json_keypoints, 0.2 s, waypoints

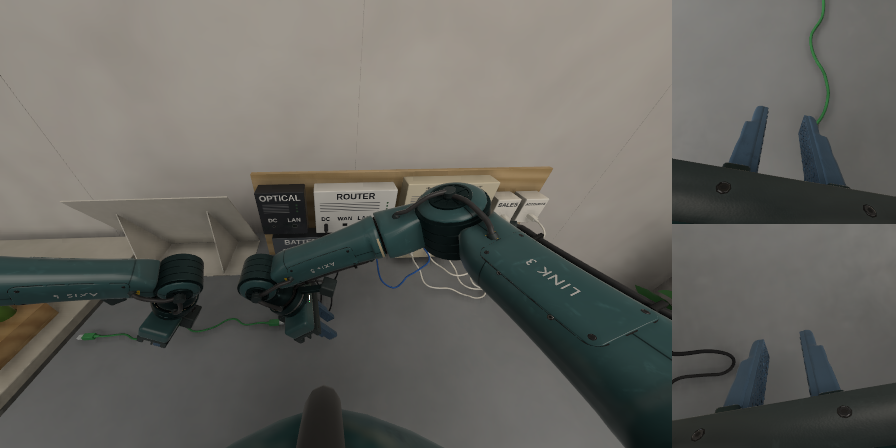R 376 -1 867, 6 -52 -85, -99 -11 0, 30. L 376 342 867, 4 51 -86, 100 -8 -1, 30. Base. Camera 116 -4 1333, 80 -4 -60, -5 -100 0
{"right": {"points": [368.6, 61.5, 969.0, 400.3, 1.6, 867.0, 350.9, -3.8, 866.9]}, "left": {"points": [371.9, 280.8, 970.2, 401.1, 340.4, 867.2, 351.6, 344.4, 867.4]}, "base": [0.0, 0.0, 0.000]}

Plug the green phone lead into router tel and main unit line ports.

{"right": {"points": [371.7, 89.0, 959.6, 399.7, 28.1, 857.0, 350.2, 25.8, 856.9]}, "left": {"points": [377.3, 311.8, 957.7, 400.7, 374.8, 855.2, 351.1, 374.1, 855.4]}, "base": [0.0, 0.1, 0.000]}
